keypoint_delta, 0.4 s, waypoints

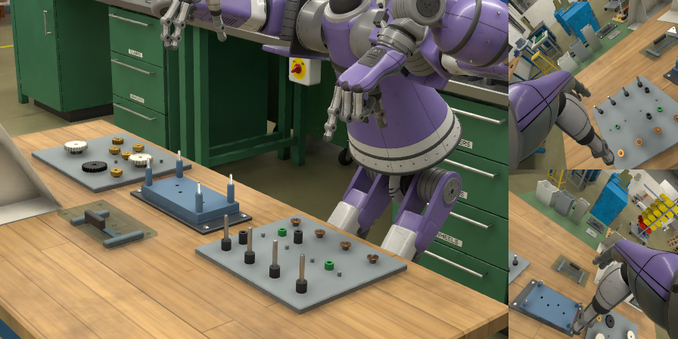R -106 323 1602, 0 100 0, -78 0 -63, 96, tips 15 -12 123, 24 105 124, 6 106 125, -10 40 66. L 171 414 1333, -1 100 2, 82 0 58, 72, tips 15 12 123, 16 -105 124, 6 -44 74, -10 -40 66. Base. Camera 662, 0 34 94, 100 -1 0

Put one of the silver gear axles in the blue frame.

R500500500t500500500i499500500m500500500r500500500 L405585568513501461493500526t500500500i500500500m500500500r500501500 B500500500
